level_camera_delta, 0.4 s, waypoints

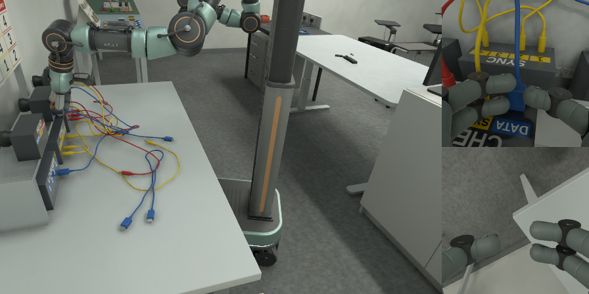R -175 413 1544, -8 100 0, -23 -2 -97, 24, tips 0 -21 129, 12 20 130, -12 20 131. L -457 419 833, -26 96 13, 25 20 -95, 8, tips 0 15 131, 12 -8 132, -12 -12 132. Base. Camera 580, 2 53 85, 100 -5 0

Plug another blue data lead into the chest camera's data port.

R500500500500500500499t500500500i500500500m500501500 L502498501500500500508t500505500i500495500m500495500 B500500500
